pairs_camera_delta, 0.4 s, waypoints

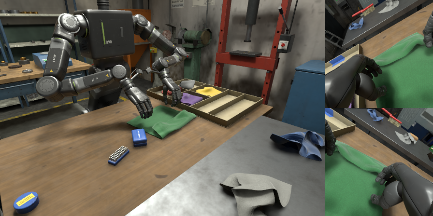R -81 24 921, 18 86 48, 71 22 -67, 33, tips 15 23 125, 21 71 126, 4 71 125, -13 72 122, -28 73 109. L 39 -25 1030, -6 97 26, -71 -22 67, 32, tips 15 -24 124, 21 -71 125, 4 -71 125, -13 -71 122, -28 -73 109. Base. Camera 1272, -2 -91 -42

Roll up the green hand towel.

R: position x=+31 y=+25 z=-39 rotation rx=-6.9 ry=+1.9 rz=-4.0 grip=-3 thumb thumb_x=+0 thumb_y=+0 thumb_z=+0 index index_x=+0 index_y=-1 index_z=+0 middle middle_x=+0 middle_y=-2 middle_z=+0 ring ring_x=+0 ring_y=-1 ring_z=+0 little little_x=+0 little_y=-1 little_z=+0 | L: position x=+44 y=+17 z=-27 rotation rx=-4.4 ry=+2.4 rz=-6.2 grip=-3 thumb thumb_x=+0 thumb_y=-1 thumb_z=+0 index index_x=+0 index_y=+2 index_z=+0 middle middle_x=+0 middle_y=+1 middle_z=+0 ring ring_x=+0 ring_y=+1 ring_z=+0 little little_x=+0 little_y=+1 little_z=+0
